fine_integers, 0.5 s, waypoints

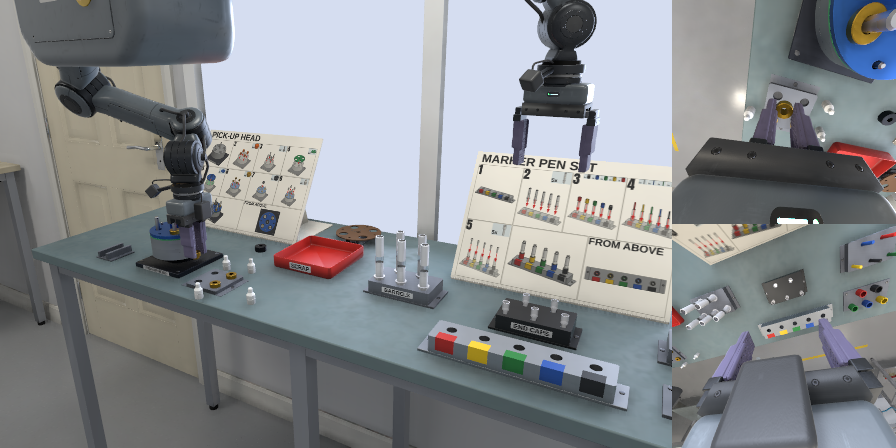R 434 -484 316, 0 0 -100, 0 -100 0, 94. L 199 186 80, 0 -1 -100, 98 20 0, 23. Base. Camera -445 -729 496, 74 59 -32, 62 -79 -2
43421,-48365,31582,-31413,4,1,9400,19935,18634,7981,19892,24246,-121,2276,0,0,0

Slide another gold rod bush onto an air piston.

43420,-48345,31572,-31416,5,2,9400,24968,25499,14673,16506,26723,-45,29,16,3,0
